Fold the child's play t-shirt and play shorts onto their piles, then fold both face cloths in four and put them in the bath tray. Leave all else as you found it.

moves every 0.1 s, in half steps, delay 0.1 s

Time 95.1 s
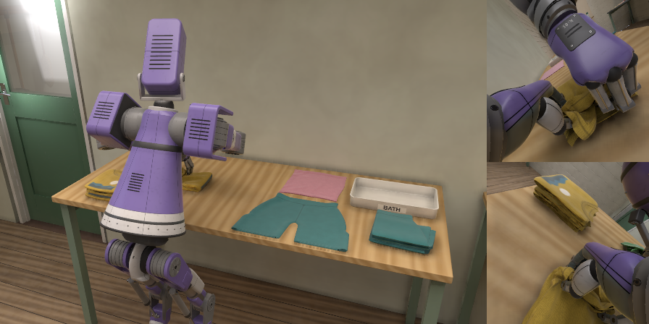C523 R416715693520598494407521530005t516539622i521559625m504559624r487556622e486649646 L425715717522597493407523529005t516459622i521439625m504441625r488445622e350652676

R507482499501500504500 L509480498502500506500
R504476499501500504500 L509476498502500506500i500512496
R504474499502500506500 L506476498502500506500r500501500
R506474498502500506500 L506474498501500507500
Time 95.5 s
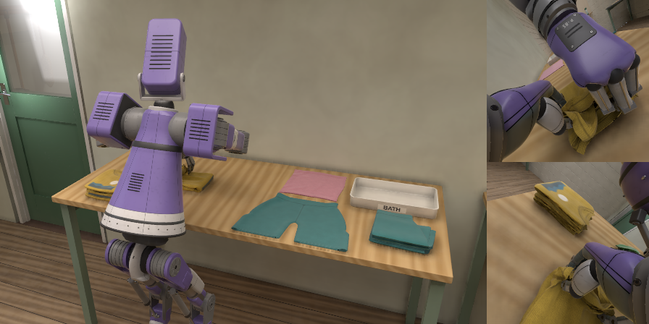C523 R417710692517598495406518530005t516539622i521559625m504559624r487556622e490648646 L426711716518598495406519529004t516460622i520440625m503441625r488445622e349650677

R506476498501500507500 L506474498501500507500t501484494m501507497
R507474499501500507500 L509472498502500506500e498478510
R504476499500500506500 L507474496502500506500i500512496
R506476498501500504500 L507472496501500507500
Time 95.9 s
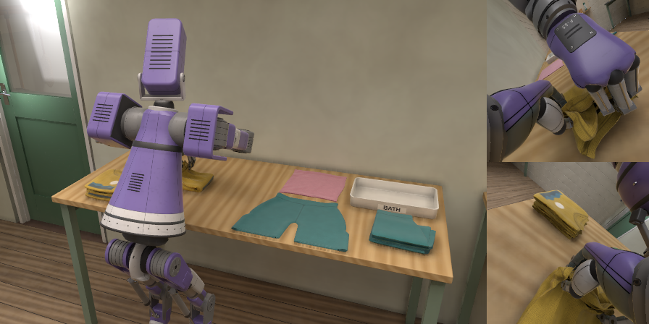C523 R418704692512599497405513530005t516539622i521559625m504559624r487556622e494647645 L428705716513599496405513529004t516460623i521440625m504442625r488446622e348646678

R506478498502500506500 L507476496501500507500
R504478499502500506500 L507478496
R504480499501500504500 L504482499501500504500
R502482499 L504486499501500504500
